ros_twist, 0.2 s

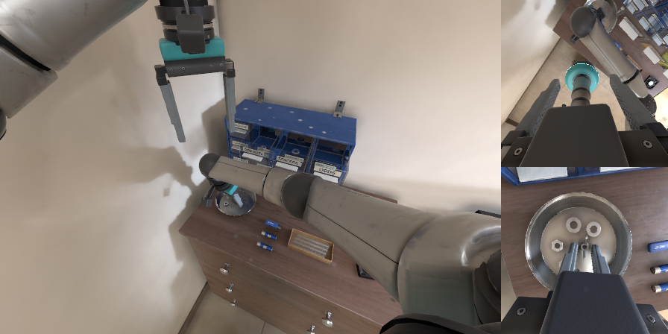R 507 -138 30, 9 -29 -95, -86 -51 7, 22. L 396 -65 410, 0 0 -100, 0 -100 0, 80. Camera 88 -30 587, 69 -27 -67, -36 -93 0

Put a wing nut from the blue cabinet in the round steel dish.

right_twist: {linear: {x: -0.001, y: 0.011, z: 0.034}, angular: {x: 0.00, y: 0.00, z: 0.00}}
right_gripper: {position: 0.027}
left_twist: {linear: {x: 0.000, y: 0.000, z: 0.000}, angular: {x: 0.00, y: 0.00, z: 0.00}}
left_gripper: {position: 0.080}
